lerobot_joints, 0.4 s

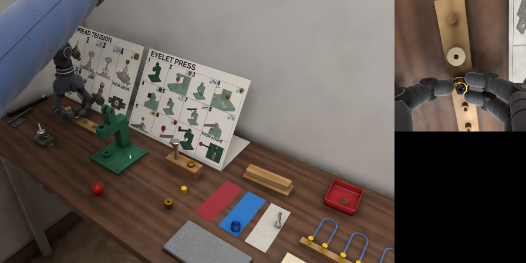R joints 109 -16 -122 81 -55 23 -161, 690 323 27, -1 0 -100, 99 -17 -1, 15, tips 0 -21 159, 15 16 160, -15 17 160. Torso joints 633. Base. Camera 103 -750 763, 63 51 -58, 63 -78 0
{"j1.pos": 108.8, "j2.pos": -16.2, "j3.pos": -122.3, "j4.pos": 81.4, "j5.pos": -55.1, "j6.pos": 23.2, "j7.pos": -160.6, "grip.pos": 10, "thumb_x.pos": 0.0, "thumb_y.pos": -21.0, "thumb_z.pos": 158.7, "index_x.pos": 15.2, "index_y.pos": 16.0, "index_z.pos": 159.9, "middle_x.pos": -15.2, "middle_y.pos": 17.5, "middle_z.pos": 160.2, "t1.pos": 633.1, "forward.pos": 0.0, "left.pos": 0.0, "turn_left.pos": 0.0}

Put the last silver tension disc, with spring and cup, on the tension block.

{"j1.pos": 109.5, "j2.pos": -16.0, "j3.pos": -121.9, "j4.pos": 81.7, "j5.pos": -55.4, "j6.pos": 23.7, "j7.pos": -160.5, "grip.pos": 8, "thumb_x.pos": 0.0, "thumb_y.pos": -19.2, "thumb_z.pos": 157.8, "index_x.pos": 15.2, "index_y.pos": 14.9, "index_z.pos": 159.5, "middle_x.pos": -15.2, "middle_y.pos": 14.7, "middle_z.pos": 159.1, "t1.pos": 633.1, "forward.pos": 0.0, "left.pos": 0.1, "turn_left.pos": 0.0}
